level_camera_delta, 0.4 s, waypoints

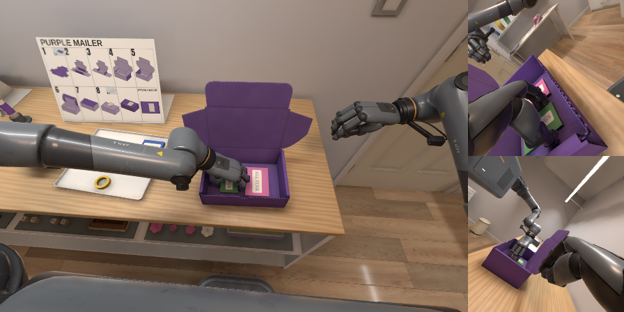R 291 411 373, -57 82 3, -82 -57 4, 0, tips 15 48 122, 24 53 125, 6 53 125, -13 52 121. L -15 565 299, 2 100 10, -100 1 6, 52, tips 17 -12 123, 27 -81 124, 6 -81 124, -15 -76 121. Base. Camera 1405, 0 81 59, 100 0 0

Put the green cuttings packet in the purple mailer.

R500500500t503512495i499488495m500494497r500500500 L498502500499500501505t500503500i500497500m500498500r500498500 B500500500
